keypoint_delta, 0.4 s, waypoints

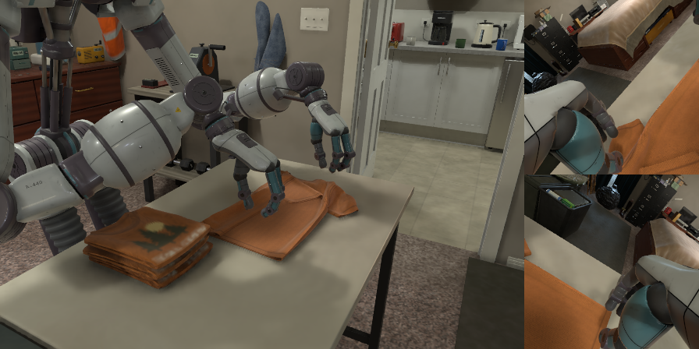R -2 409 812, 5 100 -4, 85 -6 -52, 30, tips 22 34 153, 30 83 155, 6 85 154. L 186 405 1048, 6 100 -6, -59 8 80, 24, tips 22 -38 152, 30 -80 153, 6 -84 154. Base. Camera 515, 1 39 92, 100 -1 0

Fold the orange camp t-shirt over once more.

R533523477497498504489502508t499501500i500498500m500498500 L535524459495499512492502499t500502501i500499501m500502500
